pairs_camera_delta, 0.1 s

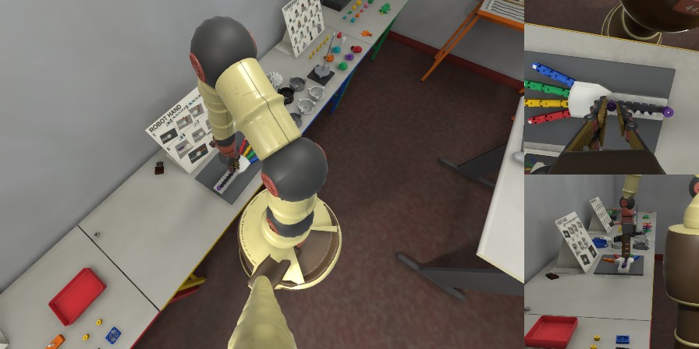R -144 -31 997, -1 40 92, -43 83 -36, 19. Camera 971, 0 -41 -91

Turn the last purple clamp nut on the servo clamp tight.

position x=+0 y=+1 z=+0 grip=+10
